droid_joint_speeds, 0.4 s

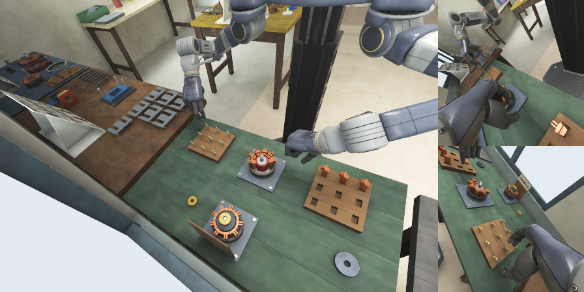R joints 102 58 -76 127 79 -82 -13, 346 -296 929, 0 0 -100, 87 50 0, 52, tips 15 14 124, 24 81 126, 6 80 125, -10 40 66, -21 39 59. L joints 52 86 -94 100 120 -69 -73, 391 112 908, 5 -4 -100, 37 93 -2, 8, tips 15 -30 125, 15 -63 126, 7 -43 74, -10 -40 66, -21 -39 59. Torso joints 528. Base. Camera 780 165 1441, -46 -45 -77, -53 83 -17

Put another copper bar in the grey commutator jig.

[0.00, 0.00, 0.01, 0.00, 0.01, 0.00, 0.00, 0.46, 0.000, 0.000, 0.000, 0.000, 0.000, 0.000, 0.000, 0.000, 0.000, 0.000, 0.000, 0.000, 0.000, 0.000, 0.000, -0.14, -0.01, 0.03, -0.24, 0.12, -0.51, -0.64, 0.92, 0.000, 0.000, 0.000, 0.000, 0.000, 0.000, 0.000, 0.000, 0.000, 0.000, 0.000, 0.000, 0.000, 0.000, 0.000, -0.002, 0.000, 0.000, 0.000]
